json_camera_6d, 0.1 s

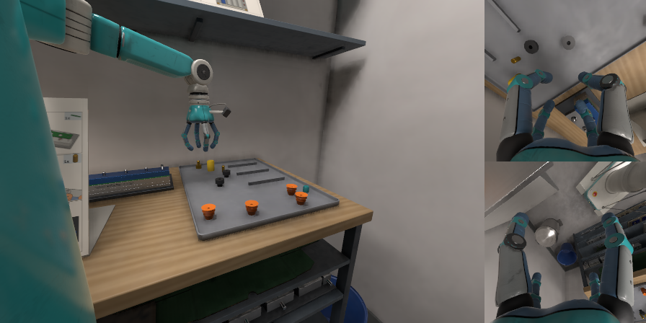R 400 68 26, 0 97 26, -64 -20 74, 126, tips 0 -73 123, 72 0 123, 0 72 123, -72 0 123. L -130 -50 591, 0 96 26, 49 23 -84, 55, tips 0 35 123, 34 0 123, 0 -34 123, -34 0 123. Base. Head 50 15. Camera 1118, 0 -97 -26
{"right": {"position": [0.400, 0.068, 0.026], "rotation": [-0.766, 0.166, -0.622, -0.643, -0.199, 0.739], "gripper": 0.126, "thumb": [0.000, -0.073, 0.123], "index": [0.072, 0.000, 0.123], "middle": [0.000, 0.072, 0.123], "ring": [-0.072, 0.000, 0.123]}, "left": {"position": [-0.130, -0.050, 0.591], "rotation": [0.871, -0.131, 0.474, 0.492, 0.229, -0.840], "gripper": 0.055, "thumb": [0.000, 0.035, 0.123], "index": [0.034, 0.000, 0.123], "middle": [0.000, -0.034, 0.123], "ring": [-0.034, 0.000, 0.123]}, "base": [0.000, 0.000, 0.000], "head": [0.872, 0.262]}

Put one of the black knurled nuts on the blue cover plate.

{"right": {"position": [0.401, 0.068, 0.026], "rotation": [-0.766, 0.166, -0.622, -0.643, -0.199, 0.739], "gripper": 0.126, "thumb": [0.000, -0.073, 0.123], "index": [0.072, 0.000, 0.123], "middle": [0.000, 0.072, 0.123], "ring": [-0.072, 0.000, 0.123]}, "left": {"position": [-0.090, -0.051, 0.621], "rotation": [0.783, -0.171, 0.598, 0.622, 0.201, -0.757], "gripper": 0.042, "thumb": [0.000, 0.032, 0.122], "index": [0.030, 0.000, 0.122], "middle": [0.000, -0.030, 0.122], "ring": [-0.030, 0.000, 0.122]}, "base": [0.000, 0.000, 0.000], "head": [0.871, 0.262]}
